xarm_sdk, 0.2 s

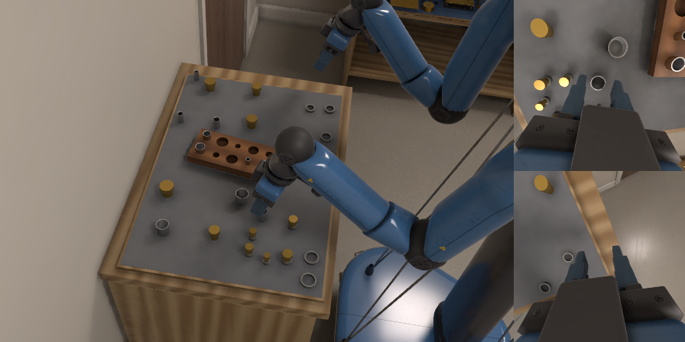R 412 -354 114, 33 -8 -94, -23 -97 0, 40. L 499 95 70, 23 -8 -97, -32 -95 0, 39. Base. Camera 435 811 1070, 7 -62 -78, -99 -16 4
right.set_servo_cartesian([411.6, -353.5, 114.0, -180.0, -19.9, -13.6])
right.set_gripper_position(360)
left.set_servo_cartesian([499.2, 94.6, 69.5, -179.7, -14.2, -18.9])
left.set_gripper_position(356)
base.move(0.0, 0.0, 0.0)

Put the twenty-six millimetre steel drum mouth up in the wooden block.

right.set_servo_cartesian([411.4, -353.3, 114.1, -180.0, -19.9, -13.6])
left.set_servo_cartesian([498.4, 94.8, 61.2, -179.7, -14.2, -18.9])
base.move(-0.1, 0.2, 0.0)
